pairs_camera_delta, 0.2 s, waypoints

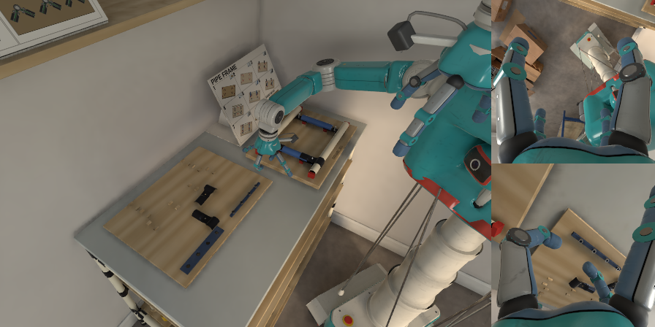R 71 3 1009, 0 71 70, -63 55 -56, 41, tips 0 -27 111, 97 0 108, 0 27 111, -96 0 108. L 249 -42 366, 0 72 70, -45 -62 64, 126, tips 0 73 123, 73 0 123, 0 -73 123, -73 0 123. Base. Camera 1616, 0 -72 -70

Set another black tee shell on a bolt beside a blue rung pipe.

R: position x=-55 y=+20 z=-20 rotation rx=+0.0 ry=-0.7 rz=+0.0 grip=+1 thumb thumb_x=+0 thumb_y=+0 thumb_z=+0 index index_x=+0 index_y=+0 index_z=+0 middle middle_x=+0 middle_y=+0 middle_z=+0 ring ring_x=+0 ring_y=+0 ring_z=-1 | L: position x=+0 y=+0 z=+0 rotation rx=+0.0 ry=+0.1 rz=+0.0 | base forward=+0 left=+0 turn_left=+0.0
